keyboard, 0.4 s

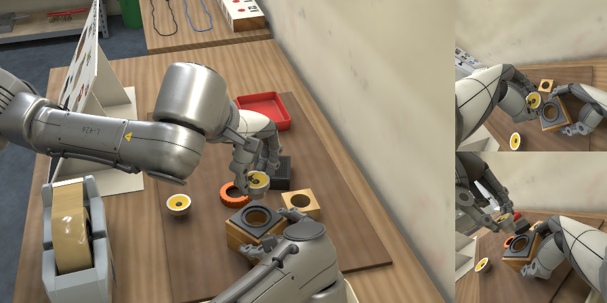R 28 619 586, -61 50 61, 71 0 71, 66, tips 12 10 134, 25 91 136, 7 92 135, -11 92 131. L 20 523 616, 2 100 2, -57 3 -82, 37, tips 14 -23 134, 26 -76 135, 7 -77 135, -11 -44 66. Base. Camera 668, -3 61 79, 100 5 0

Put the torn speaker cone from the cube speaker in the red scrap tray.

R> x15 L> d7 r34 w83 q6 x15 thumb 0 -5 -2 index 0 3 -1 middle 0 2 -2 ring 0 -1 -2
